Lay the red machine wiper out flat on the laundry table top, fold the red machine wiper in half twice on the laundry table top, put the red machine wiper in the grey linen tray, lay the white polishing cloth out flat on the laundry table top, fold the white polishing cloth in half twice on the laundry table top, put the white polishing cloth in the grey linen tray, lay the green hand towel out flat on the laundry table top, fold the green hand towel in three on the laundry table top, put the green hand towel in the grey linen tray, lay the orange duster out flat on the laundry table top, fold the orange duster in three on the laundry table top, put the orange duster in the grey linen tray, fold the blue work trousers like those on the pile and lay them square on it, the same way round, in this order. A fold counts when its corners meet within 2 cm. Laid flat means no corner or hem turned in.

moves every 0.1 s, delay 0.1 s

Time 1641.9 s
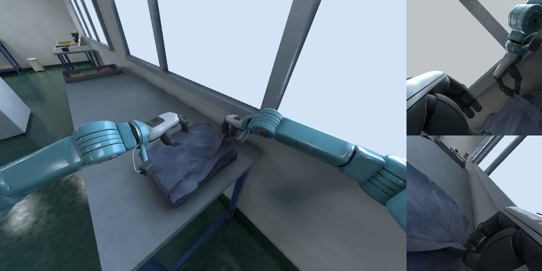C540 R527595366487595528459469586000t516544622i524556625m504553623e601562286 L482570334531585544452553431031t515476624i521430625m504430625e389566276 E500540

R509502495t502521490m501495497
hold
Ri499481492
Rm500495498
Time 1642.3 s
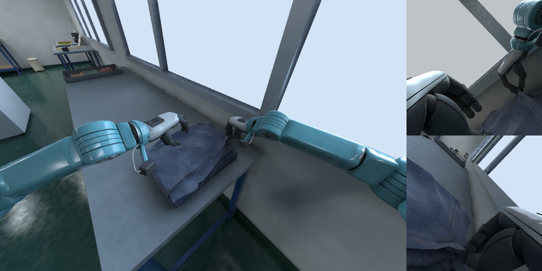C540 R530595364487595528459469586000t515544622i520557625m504553623e604561284 L482570334531585544452553431031t515476624i521430625m504430625e389566276 E500540

Rt503521490
hold
Rt503522490
R501501499502500501500
R502504497506501503500m501494497
R502507496510502505500
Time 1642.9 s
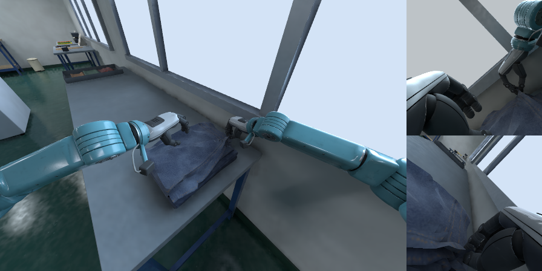C540 R530596363485594531460465585000t516544622i522557626m504553624e605563283 L482570334531585544452553431031t515476624i521430625m504430625e389566276 E500540

R502508496511503505500i498480491
R502507496509502504500
R501506497
R500504499t502519491i497482493m500495498
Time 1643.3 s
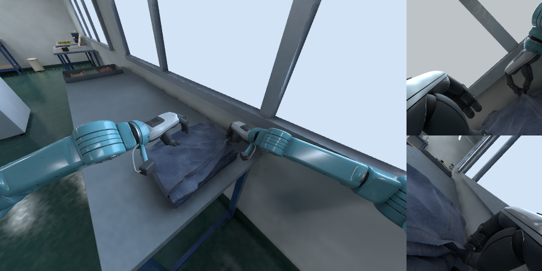C540 R530598362481588543464453581000t516544622i523557626m505553624e607569278 L482570334531585544452553431031t515476624i521430625m504430625e389566276 E500540

R500502500t500508496i498491496m500500499
R500498500t499494501i499501499m500506501
R501495500t499485502i499508500m500511502
R501492500t499488502i499504500m500506501
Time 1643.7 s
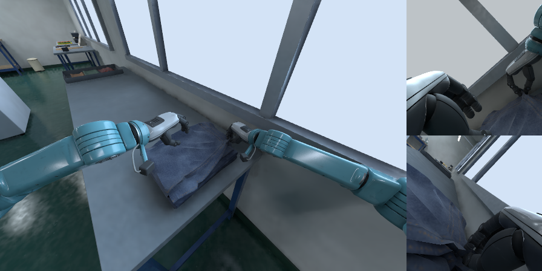C540 R531598362481588543464453581006t515538623i521560625m505559625e607569278 L482570334531585544452553431031t515476624i521430625m504430625e389566276 E500540

R501490498t500488501i499507500m500507500
R501489497t500495500i500503500m500503500
R501489497i500503500m500503500
R501488497t500499500i500502500m500502500
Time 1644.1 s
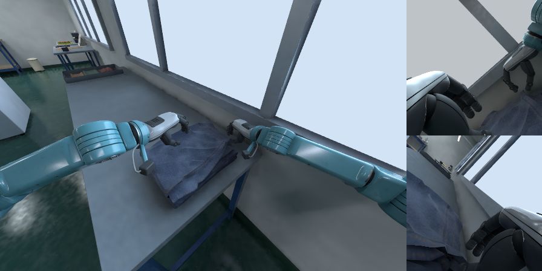C540 R531593361481588543464453581022t515528624i521565625m504565625e608567278 L482570334531585544452553431031t515476624i521430625m504430625e389566276 E500540

R501488497
R501491497t500499500
hold
hold
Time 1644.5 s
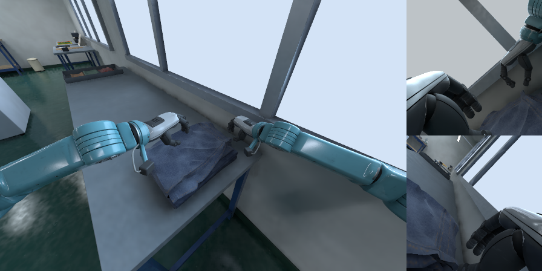C540 R531590360481588543464453581025t515527624i521567625m504567625e609566278 L482570334531585544452553431031t515476624i521430625m504430625e389566276 E500540

hold
hold
R505502497505498503500
R509505494510496506500
R512507491513494507500
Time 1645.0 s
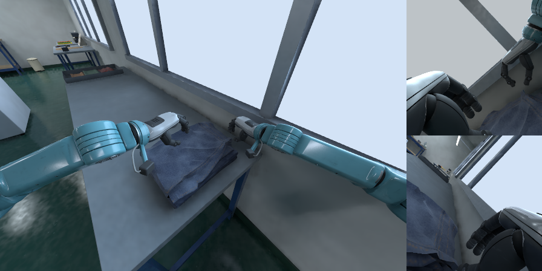C540 R533590360478586546464449578025t515527624i521567625m504567625e610566276 L482570334531585544452553431031t515476624i521430625m504430625e389566276 E500540

R511507490513494507500
R510507490513494507500
R510507490513494507500
R510507490513494507500
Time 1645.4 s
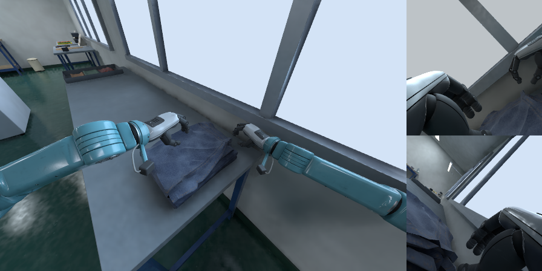C540 R536592356465573559464431563025t515527624i521567625m504567625e616574265 L482570334531585544452553431031t515476624i521430625m504430625e389566276 E500540

R510507491511495506500
R507505495507497504500
hold
hold
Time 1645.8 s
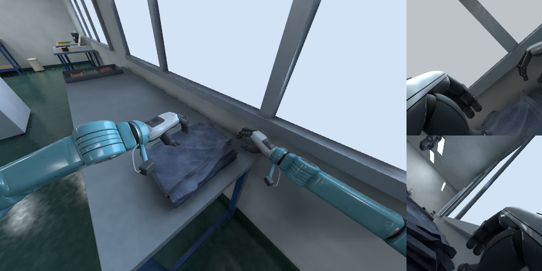C540 R540594353456562565466421551025t515527624i521567625m504567625e615584254 L482570334531585544452553431031t515476624i521430625m504430625e389566276 E500540

hold
R500500500
R500499497t500494500i500506500m500506500 L500499500t500506500i500494500m500494500
R500496492498500499500t500493500i500507500m500507500 L500497499t500507500i500493500
R501493488497500498500t500495500i500504500m500504500 L500494498t500505500i500495500
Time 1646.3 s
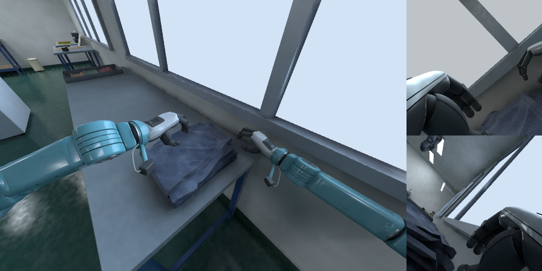C540 R539594352456562565466422552031t515524624i521570625m504570625e615584254 L482570334531585544452553431037t515479624i521427625m504427625e389566276 E500540

R501492487497500498500t500493500i500507500m500507500 L500493497t500507500i500493500m500493500
R501493487497500498500t500496500i500504500m500504500 L500493497t500504500i500496500m500496500
R501493487497500498500t500491500i500508500m500509500 L500494498t500508500i500492500m500492500
R502492487497499498500t500497500i500502500m500503500 L500494498t500503500i500497500m500497500
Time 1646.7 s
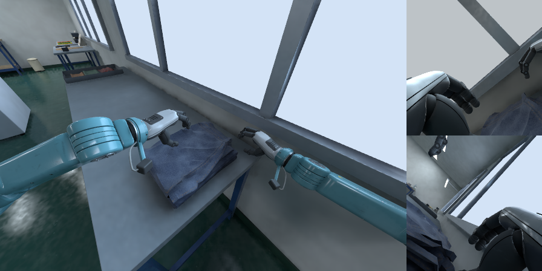C540 R540591347458566562464425555045t515517624i521577625m504577625e620579253 L482567333531585544452553431051t515486624i521420625m504420625e389564276 E500540

R502493487497499498500t501493500i500507500m500507500e511480498 L500494497t500507500i500493500m500493500
R501495490497500498500t501490500i500510500m500510500 L500495498t500511500i500490500m500490500
R500497495t500485500i500515500m500515500 Lt500513500i500488500m500488500
Rt500488500 Lt500509500
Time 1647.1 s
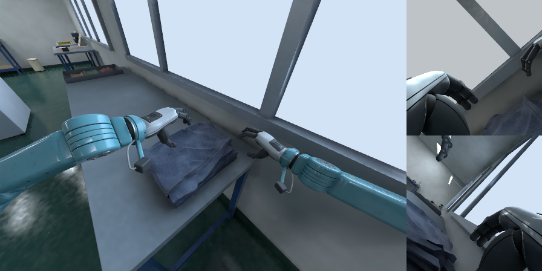C540 R541589342460570560461428558071t515505625i521590626m504590625e624572252 L482565332530585544452553431076t515498624i521407626m504408625e389563277 E500540

hold
hold
hold
B493500500
B481500500
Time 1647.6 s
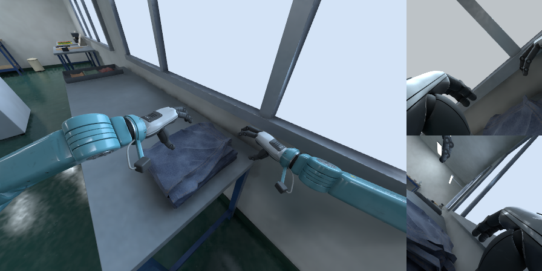C540 R541589342460570559461428558083t515497624i521595626m504596625e624572252 L482565332530585544452553431083t515503624i521404626m504404625e389563277 E500540

B467500500
B455500500
B446500499
B441500499
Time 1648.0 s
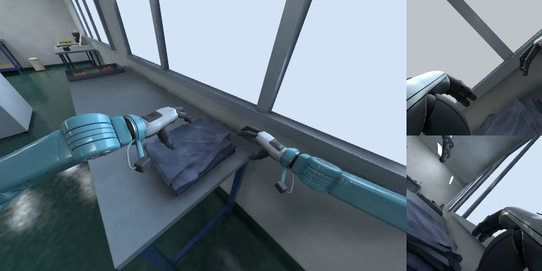C540 R541589342460570559461428558083t515497624i521595626m504596625e624571252 L482565332531585544452553431083t515503624i521404626m504404625e389563276 E500540

B440500500
B441500500
B445500499
B452500499
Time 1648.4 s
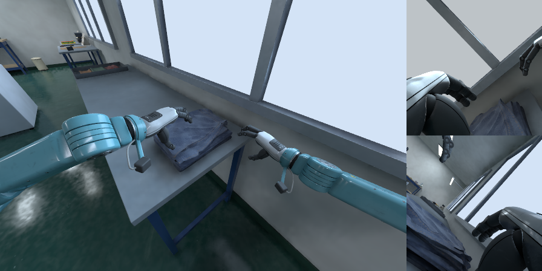C540 R541589342460570560461428558083t515497624i521595626m504596625e624572252 L482565332531585544452553431083t515503624i521404626m504404625e389563277 E500540

B462500500
B474500500
B488500500
hold
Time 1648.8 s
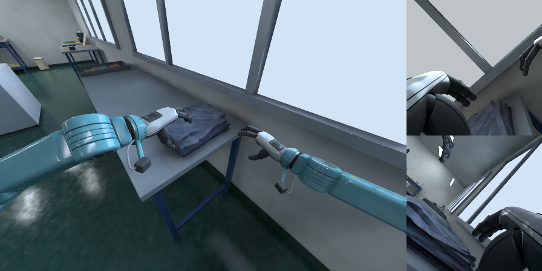C540 R541589342460570560461428558083t515497624i521595626m504596625e624572253 L482565333530584544452554431083t515503624i521404626m504404625e389563277 E500540

hold
hold
hold
hold
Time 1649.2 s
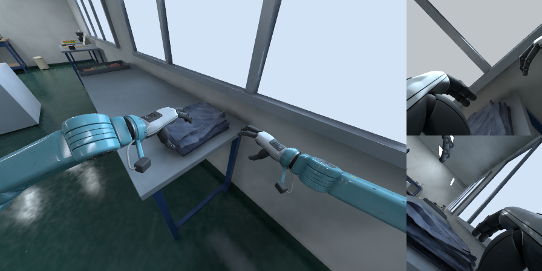C540 R541589342460570559461428558083t515497624i521595626m504596625e624572252 L482565332530585544452553431083t515503624i521404626m504404625e389563277 E500540

hold
R491504511502501501500t500504500i500497500m500496500
R482507523504502502500i500498500m500499500
R477510529505503503500t500513501i500492501m500495500
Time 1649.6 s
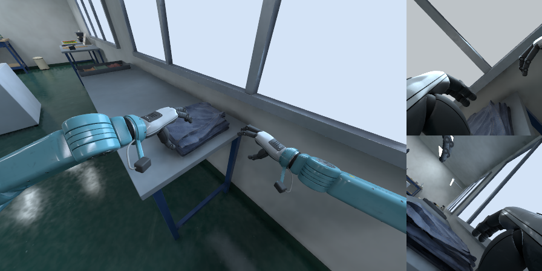C540 R538590345460568561463427557079t515500624i521594626m504594625e619577256 L482565332530585544452553431083t515503624i521404626m504404625e388563277 E500540

R477509529505503503500t500503500i500497500m500496500
R478510528505503503500t500503500i500492500m500491500
R478509528505503503500t500504499i500492499
R477509528505504503500t500510500i500490500m500490500
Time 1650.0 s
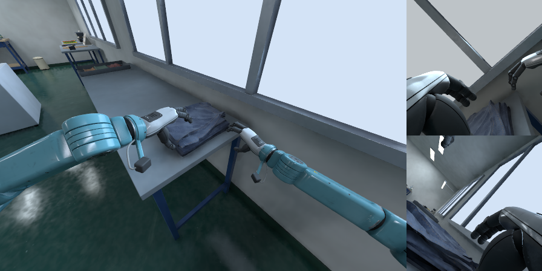C540 R530593356460563567467422554068t515505625i521588626m504589625e609586261 L482565332530585544452553431083t515503624i521404626m504404625e389563277 E500540

R478508527505504502500t500510500i500490500
R480508523504503502500t500509500i500495500m500495500
R483508520504502502500t500504500i500494500m500495500
R485508519504503502500t500503500i500495500m500495500
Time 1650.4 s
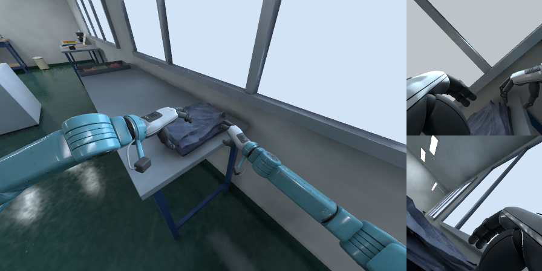C540 R521596368461557572473418550047t515516625i521576626m504579625e593596266 L482565332530585544452553431083t515503624i521404626m504404625e389563277 E500540

R485507519504503502500t500503500i500494500m500493500
R484507519503503502500t500504500i500495500
R484508519503502502500t500504500i500496500m500495500
R487506515t500505500m500495500
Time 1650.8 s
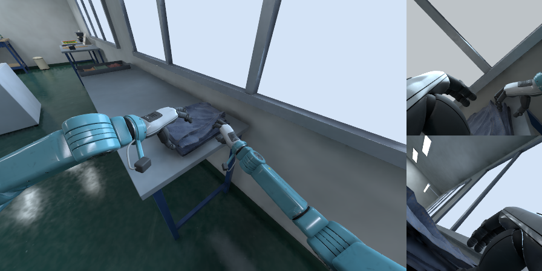C540 R514599376462552576477414546036t515520625i521570626m504572625e577602268 L482565332530585544452553431083t515503624i521404626m504404625e389563277 E500540

R491503511501501500500t500505500
R493500510t500505499i500496499m500498499
R492500509t500510498i500493498m500497499
R495500506t500501500i501500500m500499500
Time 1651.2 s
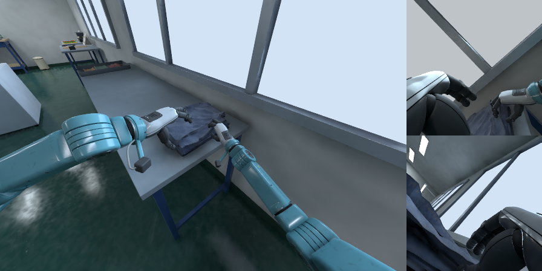C540 R509601382462550578478413545024t515527624i521565625m504567625e565601271 L482565332530585544452553431083t515503624i521404626m504404625e389563277 E500540

hold
R500500500i500504501
hold
Rt500498500
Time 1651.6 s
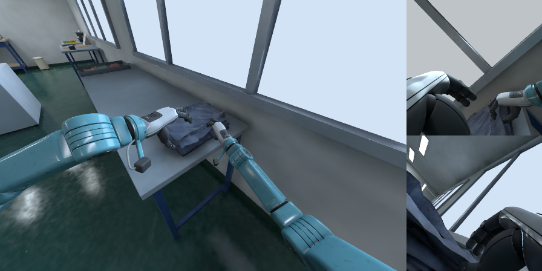C540 R508601383462550578478413545023t515528624i521567625m504566625e564601271 L482565332531585544452553431083t515503624i521404626m504404625e389563277 E500540

Rt500497500
hold
R501501500
hold
Rt499497501
R500501501
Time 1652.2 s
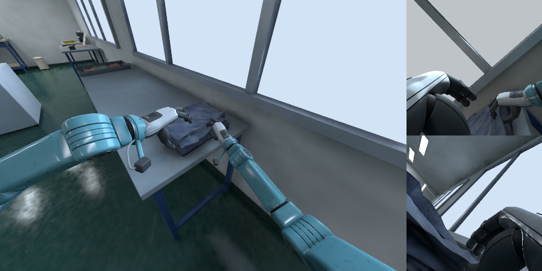C540 R508601383462550578478413545024t516528624i521567625m504566625e564601271 L482565332531585544452553431083t515503624i521404626m504404625e389563277 E500540

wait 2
R497501505t500501500i500499500
R495501508t500506499i500496499m500498500
R495502506t501514496i500490497m500495498
R497502501t501516495i500489497m500494498
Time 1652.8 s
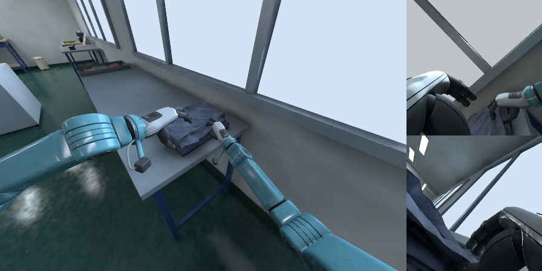C540 R507601385462550578478413545018t515532624i521564625m504565625e562600273 L482566332530585544452553431083t515503624i521404626m504404625e389563277 E500540

R500502498t502519493i499488496m500493497
R501502498t502516493i499489496m500493498
Rt502514494
R500501499t502515494i500489496m500495499
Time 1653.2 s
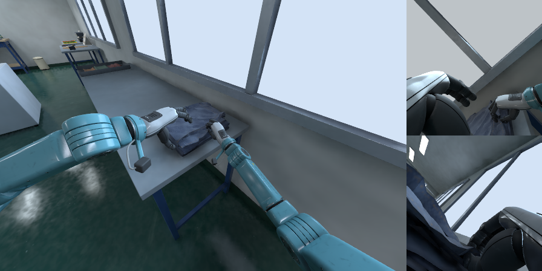C540 R507602385462550578478413545000t516543620i520557623m504559623e561601272 L482565332531585544452553431083t515503624i521404626m504404625e389563277 E500540

Ri500488496m500494499
Rt502516493i500487495m500494498
Rt502517493i499486495m500493498
R500500500t502518492i499486495m500493497
hold
Rt503519491i500485494m501492497
R500499499
R498498498i500485494
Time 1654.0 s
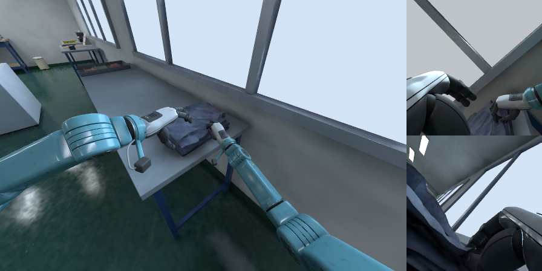C540 R507603384462550578478413545000t516543621i520556624m504557624e561601272 L482565332531585544452553431083t515503624i521404626m504404625e389563277 E500540

R497498498
R496498498t502520491i498485494
R496498497m500492497
R495499496i498484493m500491496
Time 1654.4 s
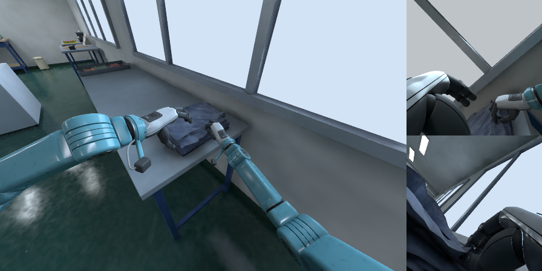C540 R506602384462550578478413545000t516543622i522556624m504557625e561601271 L482565332530585544452553431083t515503624i521404626m504404625e389563277 E500540

R495499496t503521490
R494499496
hold
R498500499
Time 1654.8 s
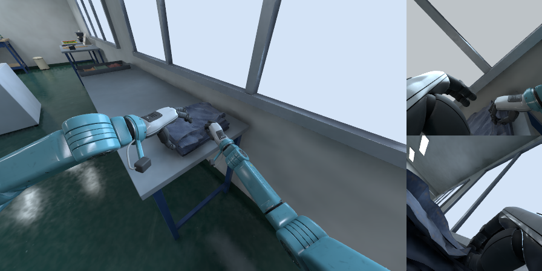C540 R504601382462550578478413545000t515543622i519556624m504557625e560602270 L482565332530585544452553431083t515503624i521404626m504404625e389563277 E500540

hold
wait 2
R498500498
R497500498
R496501497
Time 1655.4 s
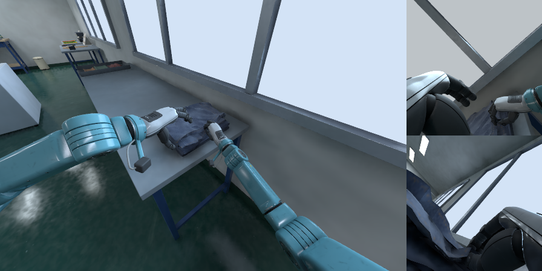C540 R503601382462550578478413545000t515543622i519556624m504557625e560602270 L482565332530585544452553431083t515503624i521404626m504404625e389563277 E500540

R497501497
R498502498
hold
R499500500t502514494i501489495m501494497
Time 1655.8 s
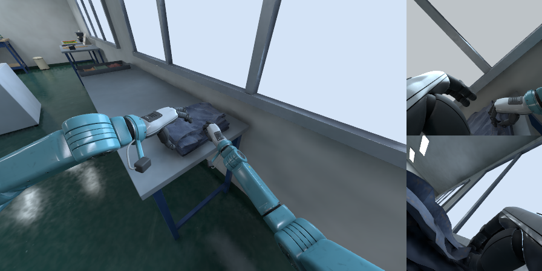C540 R502602381462550578478413545000t515543622i519556624m504557625e559602270 L482565332530585544452553431083t515503624i521404626m504404625e389563277 E500540

R499498500t501501500i502498499m500500499
R500497500t500486502i502509501m500509501
R501497499t500490503i501504501m500504501
R504498495t500486502i501509501m500507501
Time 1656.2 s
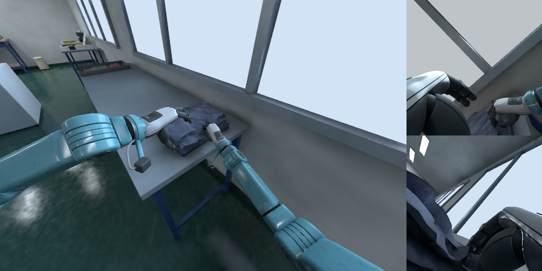C540 R502601381462550578478413545009t515536623i521560625m504561625e560602270 L482565332531585544452553431083t515503624i521404626m504404625e389563277 E500540

R507499491t500495500i500503500m500502500
R508500489t500493500i500507500m500506500
R508500489
hold
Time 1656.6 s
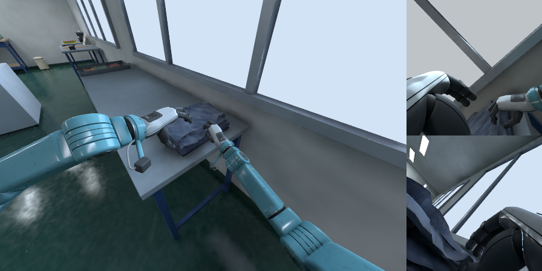C540 R505601377462550578478413545025t515527624i521567625m504567625e565604267 L482565332531585544452553431083t515503624i521404626m504404625e389563277 E500540

R502501498i500501500
R500500500
hold
hold
hold
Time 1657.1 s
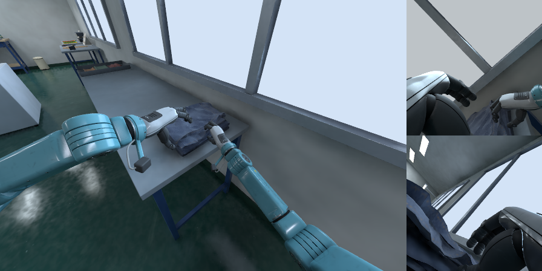C540 R505601376462550578478413545029t515525625i521569625m504569626e565604266 L482565332530585544452553431083t515503624i521404626m504404625e389563277 E500540

hold
R500499500
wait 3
R513496500497498499500t500495500i500505500m500505500
R526493499495497497500t500498500i500502500m500502500
